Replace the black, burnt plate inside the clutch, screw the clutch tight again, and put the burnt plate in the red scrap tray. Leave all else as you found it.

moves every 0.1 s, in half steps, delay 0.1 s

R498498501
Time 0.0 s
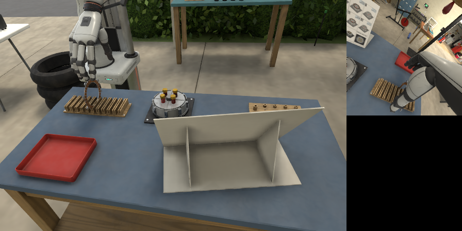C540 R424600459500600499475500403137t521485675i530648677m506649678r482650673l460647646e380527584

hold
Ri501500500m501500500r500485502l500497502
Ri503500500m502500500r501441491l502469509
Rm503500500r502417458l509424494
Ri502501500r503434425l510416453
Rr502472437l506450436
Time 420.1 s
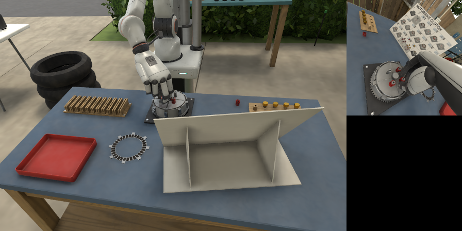C540 R481634448500600500555500417011t521551676i534584677m508582677r485561580l468559573e481517558

Rt500497500i500504500m500503500
Rt500497500i500502500m500504500r500499502l500499502
Rt500497500r500500505
Rt501497500m500503500r500499506l501497507
Rr500499504l501499504
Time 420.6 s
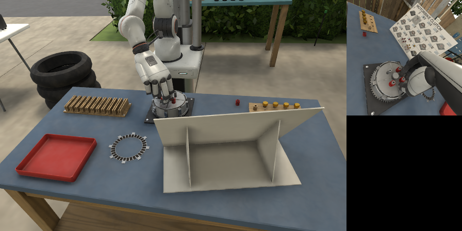C540 R481634448500600500555500417019t520547676i534588677m508587677r486561583l468558574e481517558

R499490502r500496506l501498507
R499478502m501500501r500497505l501499506
R499472502r500498505l501499505
R499472502t500498500i500502500m500502500r500500503
R502470501m500502500r500500503
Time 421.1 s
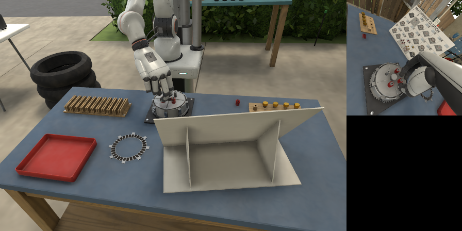C540 R481630448500600500555500417022t521545676i534588677m509588678r486557592l470555584e481516560

R508464500
R534472506500496500500
R560482510500494500500
R580494512502494501500
R593502512500492500500
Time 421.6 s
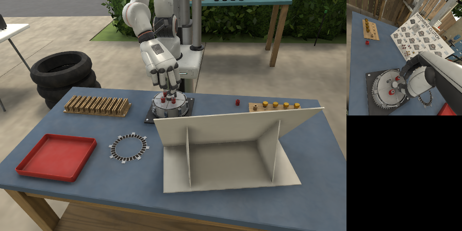C540 R490623449500600500558500418025t521543676i534589677m509590678r486557594l470555584e483516564

R598508513500490500500
R600510516501492498500
R600512516499492498500
R600514514499492498500
R600516514499492498500
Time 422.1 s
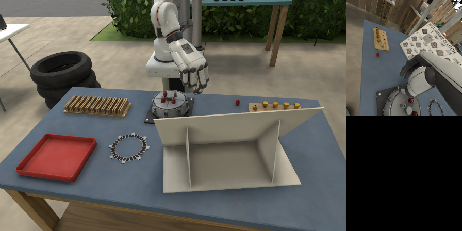C540 R517626451499600500564501423025t521543676i534589677m509590678r486557594l470555584e485516565

R600516514499490498500
R598516515499490498500
R598516513499492498500
R598514513499492498500
R592514514499492496500
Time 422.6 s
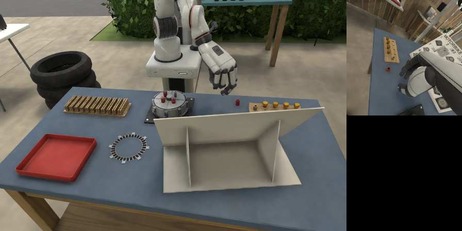C540 R544631454498600501570502428025t521543676i534590677m509590678r486557594l470555584e489516560

R582518512499494496500
R564522509
R538528505
R514530502499500498500
R501518502
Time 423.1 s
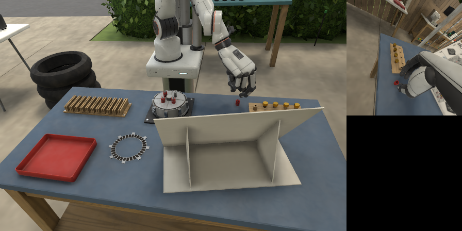C540 R562638456499600500572501431025t521543676i534590677m509590678r486557594l470555584e495518553

R498506501
hold
R498498501
R498500501
R498510501
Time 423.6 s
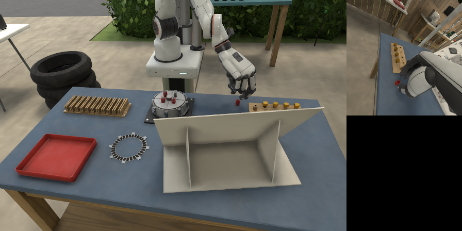C540 R562639456500600500572500431025t521543676i534590677m509590678r486557594l470555584e495518552

R498522499
R498528499
R498530501
R498530501
R498526501
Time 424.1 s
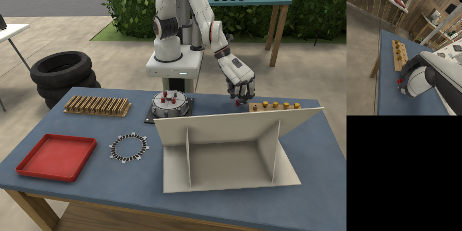C540 R562646456500600500572500431025t521543676i534590677m509590678r486557594l470555584e497519548

R498516501
hold
hold
Rt500502500m500498500
R499498502t500504500i500497500m500495500
Rt500504500m500495500
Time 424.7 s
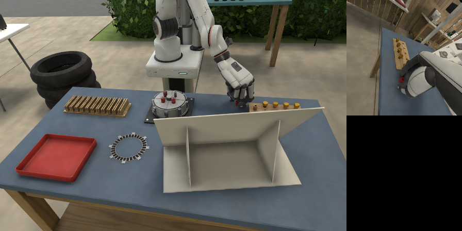C540 R562649455500600500572500431025t521544676i534590677m509589678r486557594l470555584e498520546

Rt500504500i500497500m500495500
Rt500503500i500497500m500495500
Rt500503501i500497501m500495500
Rt500503501i500496501m500495500
Rt500505500i500495500m500494500
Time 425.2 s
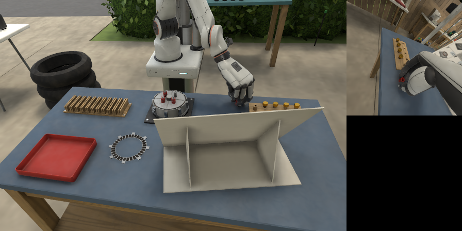C540 R562649455500600500572500431013t521549677i534585678m509581678r486557594l470555584e498520546

Rt500501499i500493499m500499499
Rt500507498i499497499m500498498r500500499
Rt501512496i499497498m499496497r500501496l500501497
Rr500500496l501501496
Ri499496498r500500496
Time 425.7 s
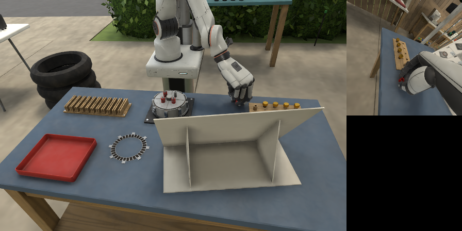C540 R562649455500600500572500431008t521551677i534582678m509579678r486557592l470556583e498520546

Rt501509498i499495499r500500496l501501496
Rr500500496
R498496501r500501496l500501497
R498480501r500501496l500501497
R498462501
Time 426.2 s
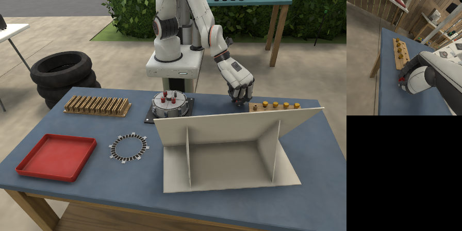C540 R562649455500600500572500431007t522552677i534582678m508579678r486557586l470557577e498520546

R487444500500504500500i499494498r500501496l500501497
R472434502500506500500
R444438500500508500500
R416452500500510500500t501511497i498494498m500495498r499502499l500501499
R400462499502510501500t501512496i498493498r499502499
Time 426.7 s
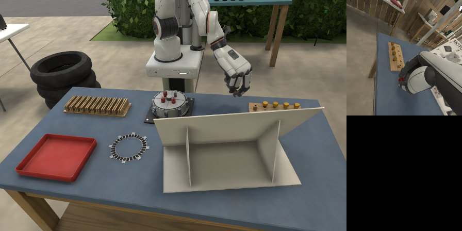C540 R556635456501600499569499428007t522552677i534582678m508579678r486558581l469559573e492517556

R396466499502510501500t501513496m500494498r499502499
R394468499501508502500
R391468500501508502500r500501499
R391472500503510503500i498492497
R392476498501510502500
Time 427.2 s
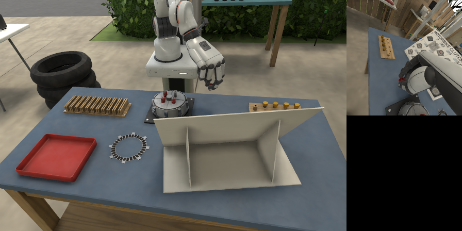C540 R529626456501600499563498422007t522552677i534582679m509578678r485561580l469560573e485515569

R394484499501510502500
R394490499503508503500
R404498500503506503500
R420506501501504502500
R449520501
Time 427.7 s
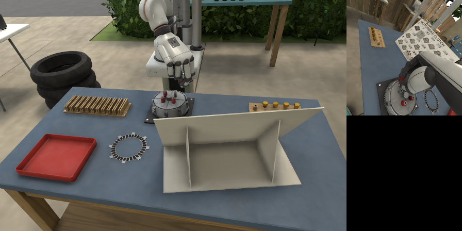C540 R501622456502600500556499417007t522552677i534582678m509578678r486561579l469560572e485515574

R473528500
R489524501
Rt500508497i499494498m500496498
hold
R500498500499502502500
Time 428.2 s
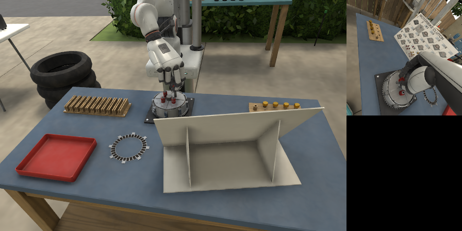C540 R493627456501600500556500417007t522552677i534582678m509578678r486561579l469560572e485515571

R500498500i499495498
hold
hold
R499500502
R500502500
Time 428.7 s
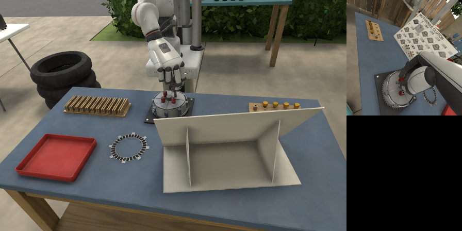C540 R494626456500600500555500416007t522551676i534582678m509578678r486561579l469560572e485515572

R500506500
R500508500
R499508502
R499508502
R499510502
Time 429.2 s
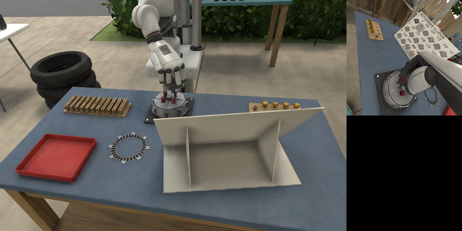C540 R494628456500600500555500416007t522551676i534582678m509578678r486561579l469560572e485515571

R499510502
R499510502
R499510502
R499510502
R499508502
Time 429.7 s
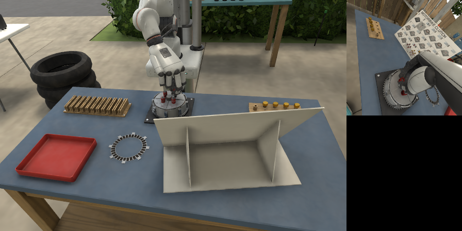C540 R494631456500600500555500416007t522551676i534582678m509578678r486561579l469560572e484515569

R499498502t500511498
Rt500509498m500497499
hold
Rt500509497
hold
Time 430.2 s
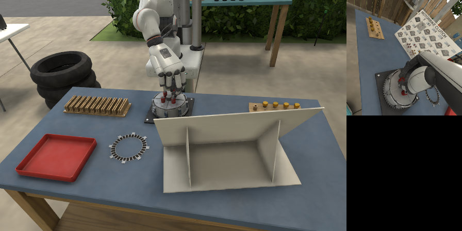C540 R494632456500600500555500416008t521551677i534582678m509578678r486561579l469560572e484515569

hold
hold
R499502502
R499506502
R499508502
R499508502
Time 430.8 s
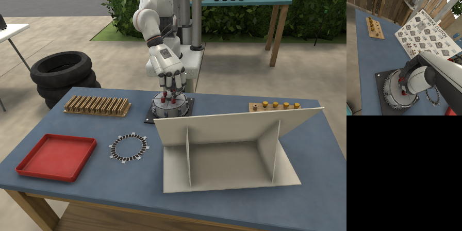C540 R494632456500600500555500416008t521552677i534582678m509578678r486561579l469560572e484515569

R499508502
R499508502t500511497i499494498m500496498
R498508501t501512497m500495498
Rt501513496i498493498m499494497
R499498502
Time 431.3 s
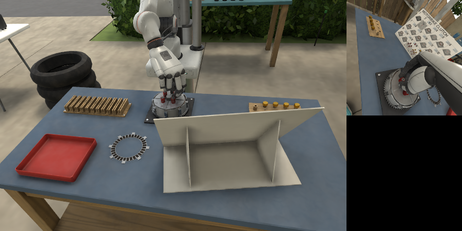C540 R494634456500600500555500416007t521552677i534581678m509578678r486561579l469560572e484515567

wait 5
Rt502511497i499494498m500495498
R498500501t501504499i500498499m500498499
Rt500499500i500501500m500501500
Rm500501500
Rt500498500i499502500m500502500
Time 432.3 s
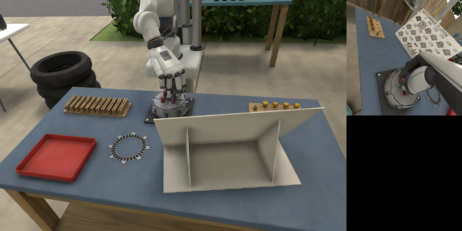C540 R494634456500600500555500416009t521551677i534583678m509579678r486561579l469560572e484515567

Rt500498500i500502500m500502500
Rt500496500i500504500m500505500r500500501l500500501
Rt500495500i500505500m500508500r500499502l500500504
Ri500503500m500507500r500497509l501497507
Rt501499500m500505500r500498506l502495506
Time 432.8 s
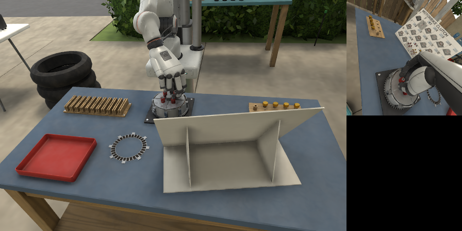C540 R494634456500600500555500416019t520546677i533587678m509586678r486560581l468560574e484515567

Rt501500500l501497505
R500490500r500498505l501498504
R499480502l501500503
R498474501m500498500r500499504l501500502
R498472501t500499500i500501500m500499500r500501502l500501502
